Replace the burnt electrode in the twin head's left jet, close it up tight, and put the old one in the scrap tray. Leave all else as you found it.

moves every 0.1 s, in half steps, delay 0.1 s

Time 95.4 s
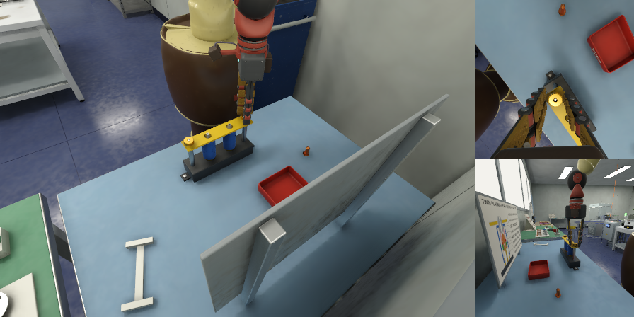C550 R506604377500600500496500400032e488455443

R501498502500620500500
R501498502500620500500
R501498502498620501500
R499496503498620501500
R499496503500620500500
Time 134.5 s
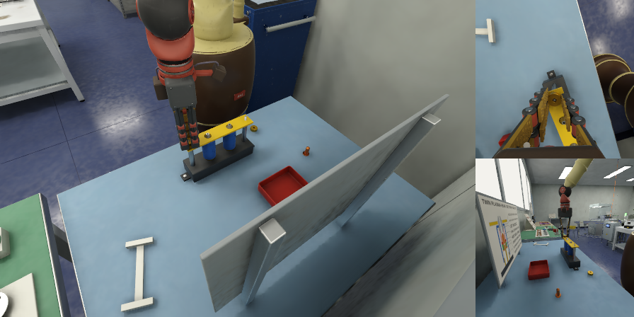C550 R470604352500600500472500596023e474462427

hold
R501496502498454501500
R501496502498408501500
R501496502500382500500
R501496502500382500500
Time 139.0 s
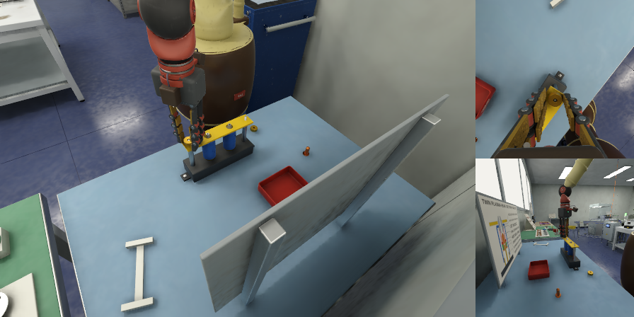C550 R470604352500600500410500543032e474462428

R499498503500620500500
R501496502500620500500
R501496504500620500500
R501496502498620501500
R499496504498620501500
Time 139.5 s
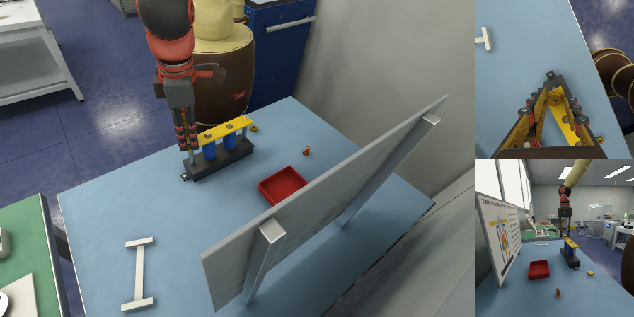C550 R470604352500600500492500600032e474462427

R501496504498620501500
R501496504500620500500
R501498502500620500500
R499498503500620500500
R499498503498614501500
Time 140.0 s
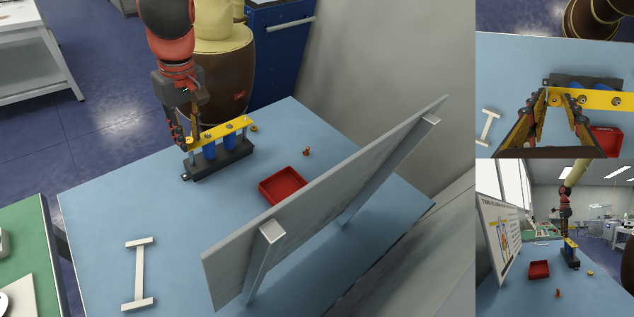C550 R470604352500600500582500557032e474462427

R501496502498574501500
R501496504500530500500
R501496504
R501496502500500500500
R501496502
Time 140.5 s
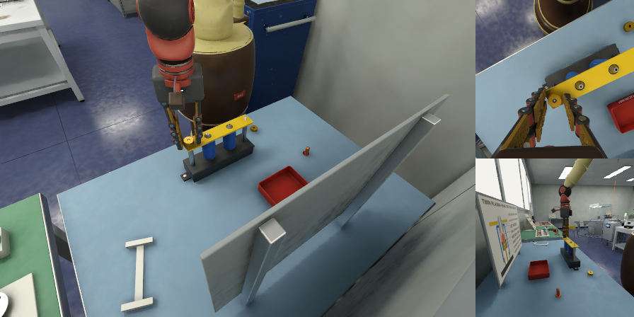C550 R470604352500600500599500517032e474462427

hold
R499496504500500500482
hold
hold
hold
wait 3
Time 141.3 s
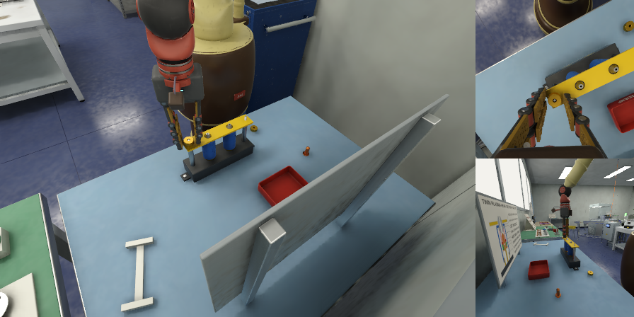C550 R470604352500600500599500517031e474462428

hold
hold
hold
hold
hold
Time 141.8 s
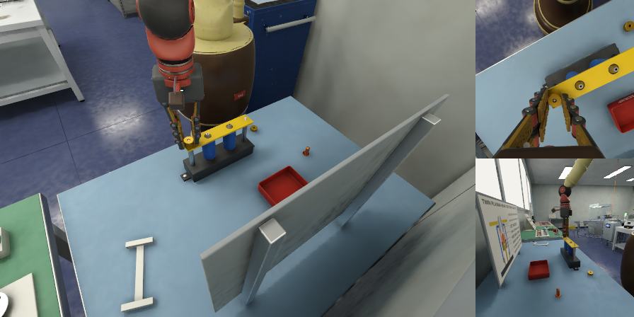C550 R470604352500600500599500517023e474462428

R501496502498474501500
R499496503500430500500
R499496503500396500500
R499496503500382500500
R499496503500380500500
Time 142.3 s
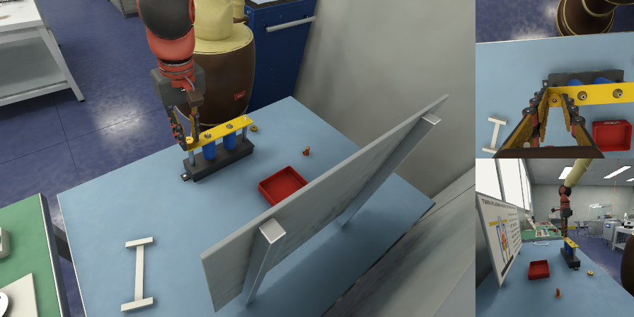C550 R470604352500600500584500554023e474462428

R501496502500380500500
R501496502500380500500
R501496502500380500500
R501496502500380500500
R501496502502380499500
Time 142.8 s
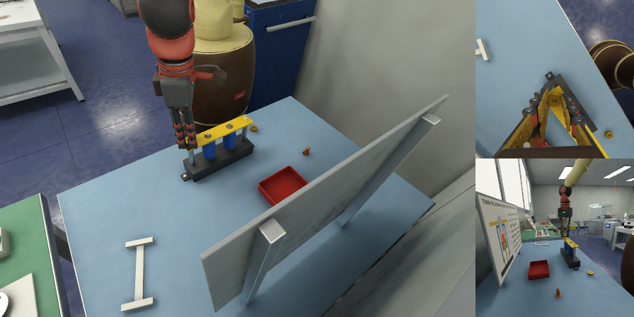C550 R470604352500600499486501599023e474462428

R501496502502380499500
R501496502500380500500
R501496502500380500500
R501496502500378500500
R501496504500380500500
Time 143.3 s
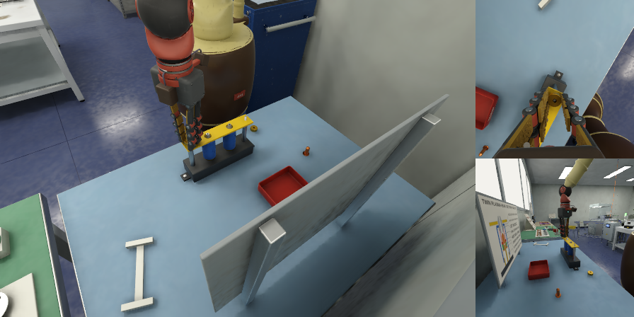C550 R470604352500600500407500538023e474462428

R501496504500380500500
R501496504500380500500
R501496504500380500500
R499496504500380500500
R499496504500380500500
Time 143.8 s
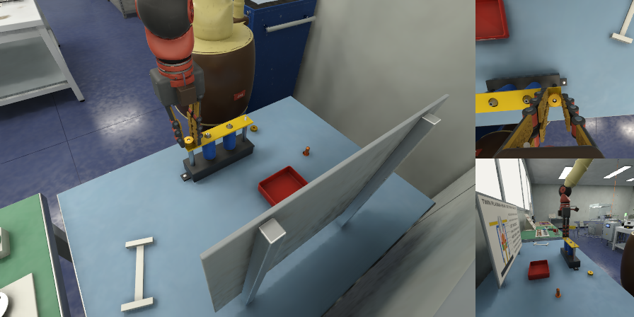C550 R470604352500600500421500439023e474462428

R499496504500380500500
R499496504500380500500
R499496504500378500500
R499496503500378500500
R499496503500380500500
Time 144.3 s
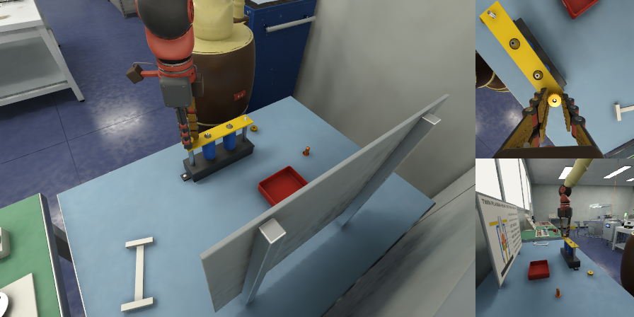C550 R470604352500600500514500401023e474462428

R499496503500380500500
R499496503500380500500
R499496503498380501500
R499496503498404501515
R499496503498448501509
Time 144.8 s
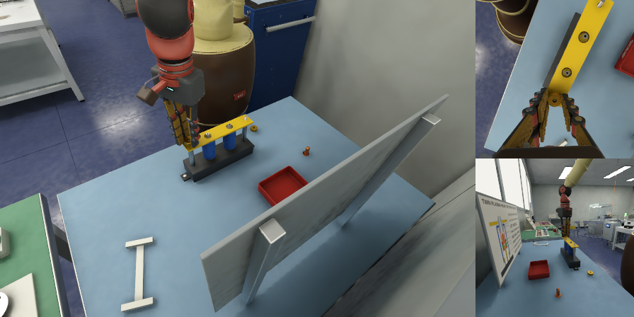C550 R470604352500600500592500461023e474462428

Re502498487
hold
R501498502500502500500
R501496502
R501496504500526500500
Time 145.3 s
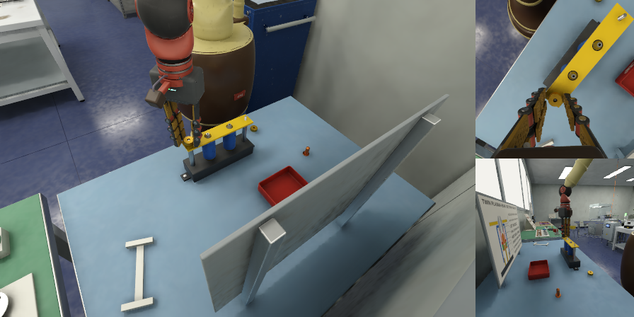C550 R470604352500600500596500473032e474461427

R501496502500570500500
R501496502500604500500
R501496502500618500500
R499496504498620501500
R499496504500620500500
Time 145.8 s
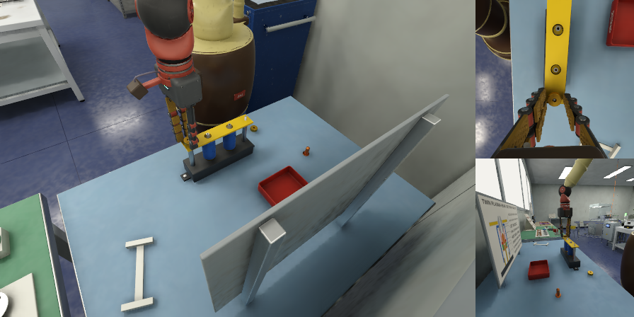C550 R470604352500600500555500417032e474462427

R501496504500620500500
R501496502500620500500
R501498502500620500500
R499496503500620500500
R499496503500620500500
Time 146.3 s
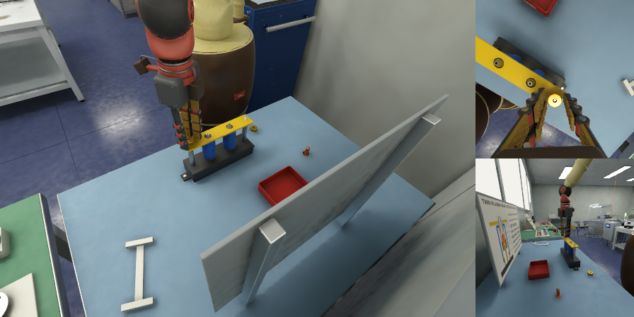C550 R470604352500600500456500410032e474462428

R499496503500620500500
R501496502500620500500
R501498504500620500500
R501496504500620500500
R499496504500620500500
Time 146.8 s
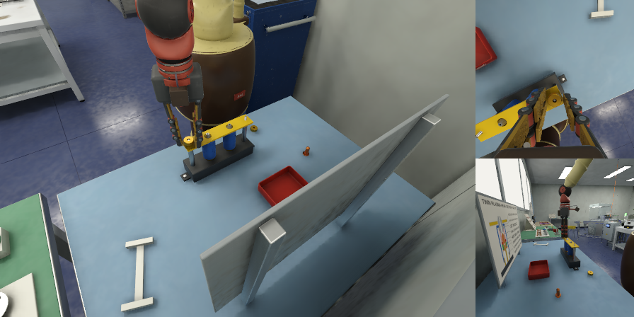C550 R470604352500600500400500493032e474462427

R499496503500620500500
R501498502500620500500
R501498502500620500500
R501496502498620501500
R499496504498620501500
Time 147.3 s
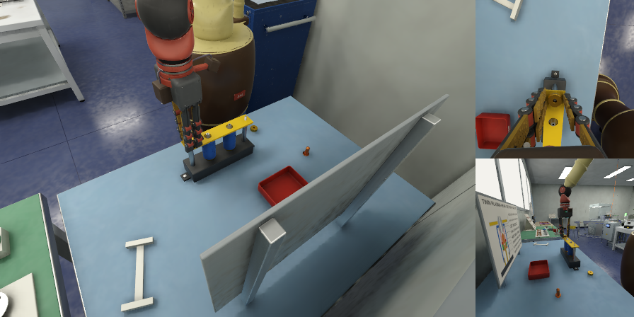C550 R470604352500600500444500583032e474462427

R501496504500620500500
R501496504500620500500
R501496502500620500500
R501496502498620501500
R499496503498620501500
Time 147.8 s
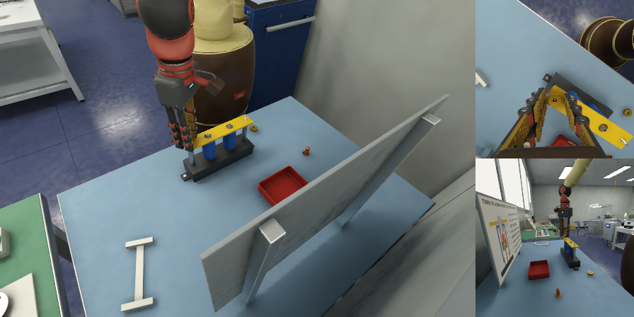C550 R470604352500600500543500590032e474462427

R499496504500620500500
R499496504500620500500
R501496502500596500500
R501496502498552501500
hold
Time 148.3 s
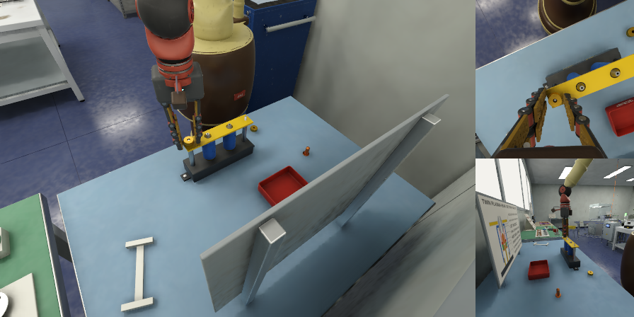C550 R470604352500600500598500519032e474462427

hold
hold
R501498502500498500482
hold
hold
hold
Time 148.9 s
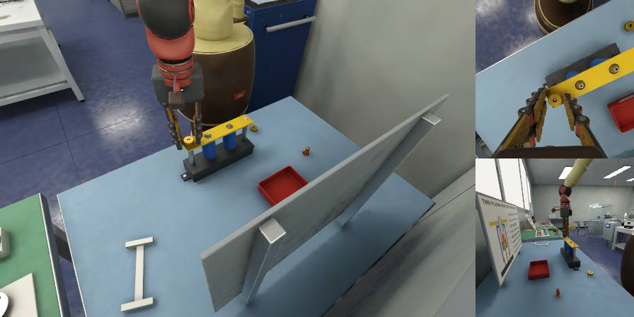C550 R470604352500600500599500517032e474462427

hold
hold
hold
hold
hold
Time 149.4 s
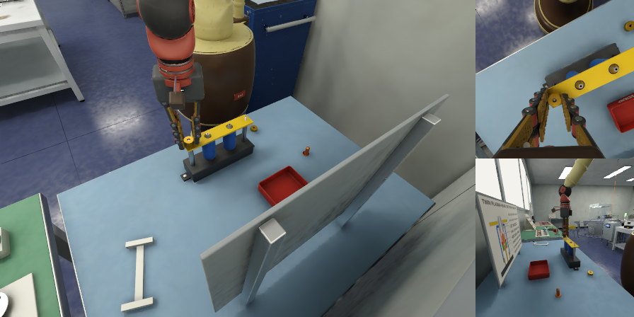C550 R470604352500600500599500517023e474462428

hold
R499496503500476500500
R499496504500432500500
R499496504500396500500
R499496503500380500500
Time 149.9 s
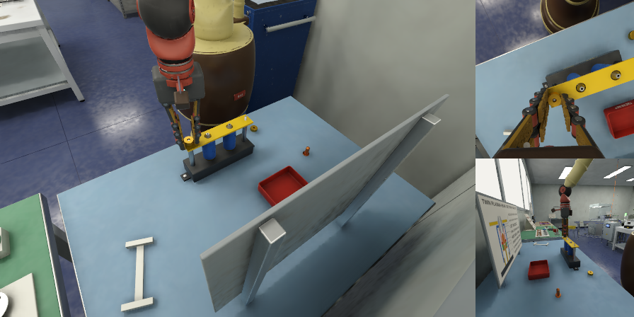C550 R470604352500600500596500528023e474462428

R499496503500378500500
R499496503500378500500
R499496503500378500500
R499496503500378500500
R499496503500378500500
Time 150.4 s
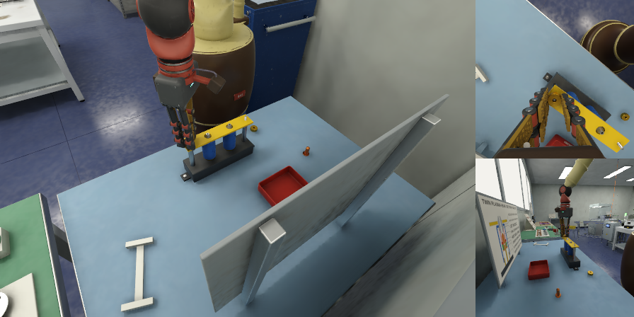C550 R470604352500600499517500599023e474462428

R499496503501380502500
R499496503501380502500
R499496503500378500500
R499496503500378500500
R501496502501378502500
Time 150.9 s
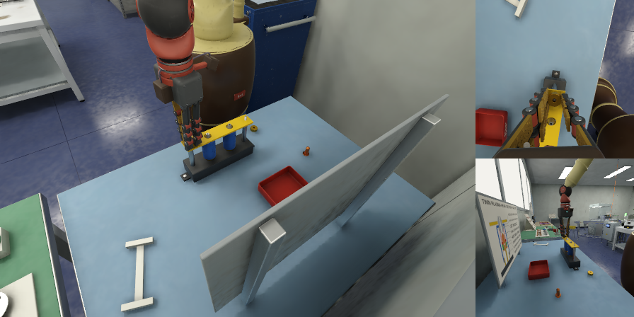C550 R470604352500600500423501564023e474462428

R501496502501380502500
R501496502500380500500
R501496502500380500500
R501496502500380500500
R501496502500380500500
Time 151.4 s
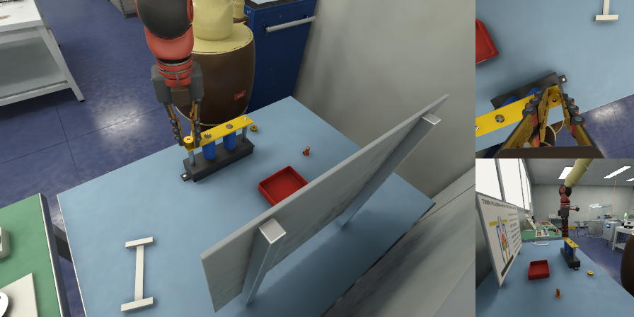C550 R470604352500600500406500466023e474462428

R501496502500380500500
R501496504500380500500
R501496504500380500500
R501496504500380500500
R501496504500380500500
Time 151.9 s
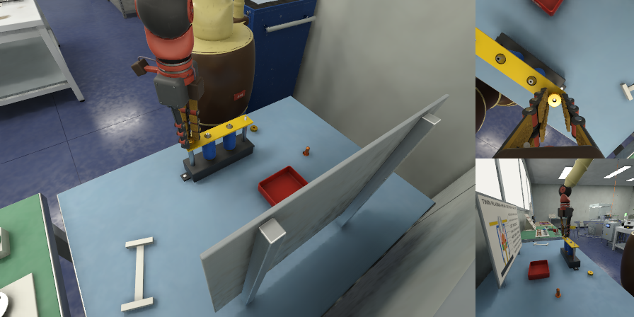C550 R470604352500600500482500402023e474462428

R501496504500380500500
R501496504500378500500
R499496504500380500500
R499496504500380500500
R499496504500406500514
